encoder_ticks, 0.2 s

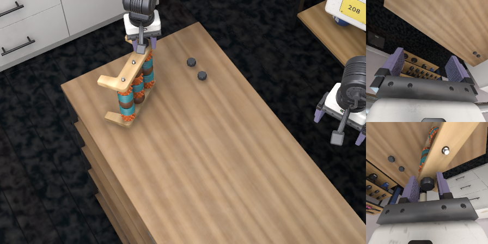R joints 76 77 -74 96 87 -94 152, 471 -515 219, 0 0 -100, 73 -69 0, 41. L joints 92 24 -66 96 95 -115 73, 508 89 385, 0 0 -100, 0 -100 0, 94. Torso joints 355. Camera 1292 206 1516, -44 -31 -85, -58 81 0
2918,2920,1208,3143,3041,984,3782,41,3094,2322,1303,3138,3125,740,2880,94,355

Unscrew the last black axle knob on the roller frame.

2918,2920,1208,3143,3041,983,3780,17,3094,2322,1303,3138,3125,740,2880,94,355
